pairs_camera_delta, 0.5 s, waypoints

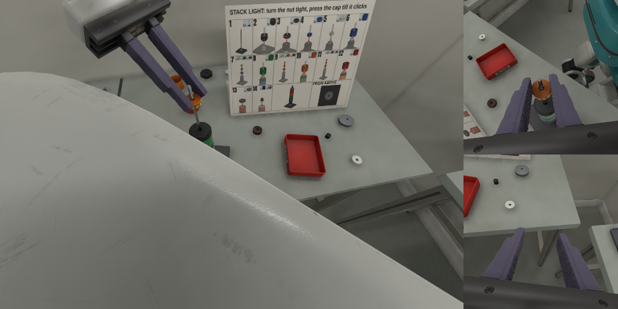R 457 87 305, 4 -27 96, 100 5 -3, 50. L -69 -101 308, 59 68 42, -54 73 -42, 27. Base. Head 35 60. Camera 475, 0 -50 -87

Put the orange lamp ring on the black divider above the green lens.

R: position x=+0 y=+0 z=+0 | L: position x=-1 y=+18 z=+32 rotation rx=+0.4 ry=+0.1 rz=-0.1 grip=-4 | base forward=+0 left=+0 turn_left=+0.0
